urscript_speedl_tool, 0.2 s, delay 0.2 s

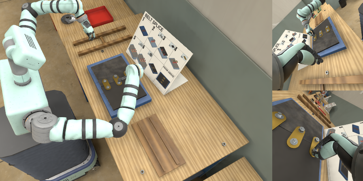R -37 979 745, -1 100 2, -18 -2 98, 0, tips 11 31 103, 14 49 104, 5 38 53. L -276 884 965, -1 100 0, -78 -1 63, 0, tips 12 -49 99, 17 -33 102, 4 -37 102. Base. Camera 1887, 0 83 55, 100 0 0

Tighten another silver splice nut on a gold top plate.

speedl(in_tool([0.002, -0.003, -0.001, 0.00, -0.04, 0.34]), a=5) # right
rq_move(255) # right
set_thumb([0.010, 0.002, 0.000]) # right
set_index([0.000, 0.000, 0.000]) # right
set_middle([0.000, 0.000, 0.000]) # right
speedl(in_tool([0.000, 0.000, 0.000, 0.00, 0.00, 0.00]), a=5) # left
rq_move(255) # left
set_thumb([0.000, 0.000, 0.000]) # left
set_index([0.000, 0.000, 0.000]) # left
set_middle([0.000, 0.000, 0.000]) # left
set_base([0.000, 0.000, 0.00])
